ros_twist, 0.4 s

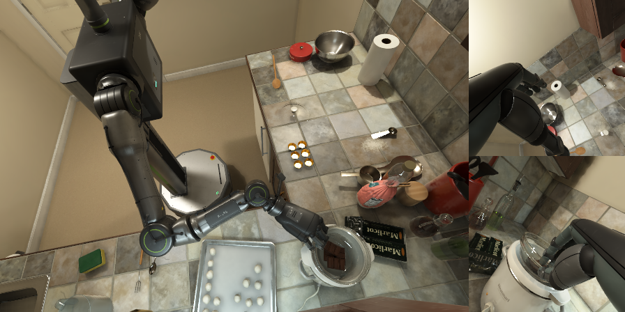R 610 -712 205, 38 -36 -85, 62 -58 52, 2, tips 18 47 147, 24 68 149, 4 64 149, -15 72 144, -33 62 130. L 711 -24 803, 0 0 -100, -100 0 0, 114, tips 18 13 147, 25 -124 148, 5 -124 149, -15 -125 145, -33 -123 122. Camera 421 -823 992, -3 50 -86, 98 -16 -13

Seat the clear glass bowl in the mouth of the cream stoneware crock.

right_twist: {linear: {x: 0.000, y: -0.002, z: -0.028}, angular: {x: 0.01, y: 0.01, z: 0.00}}
right_gripper: {position: 0.000}
right_thumb: {thumb_x: 0.000, thumb_y: 0.000, thumb_z: 0.000}
right_index: {index_x: 0.000, index_y: -0.003, index_z: -0.001}
right_middle: {middle_x: 0.000, middle_y: 0.000, middle_z: 0.000}
right_ring: {ring_x: 0.000, ring_y: 0.000, ring_z: 0.000}
right_little: {little_x: 0.000, little_y: 0.000, little_z: 0.000}
left_twist: {linear: {x: 0.000, y: 0.000, z: 0.000}, angular: {x: 0.00, y: 0.00, z: 0.00}}
left_gripper: {position: 0.114}
left_thumb: {thumb_x: 0.000, thumb_y: 0.000, thumb_z: 0.000}
left_index: {index_x: 0.000, index_y: 0.000, index_z: 0.000}
left_middle: {middle_x: 0.000, middle_y: 0.000, middle_z: 0.000}
left_ring: {ring_x: 0.000, ring_y: 0.000, ring_z: 0.000}
left_little: {little_x: 0.000, little_y: 0.000, little_z: 0.000}
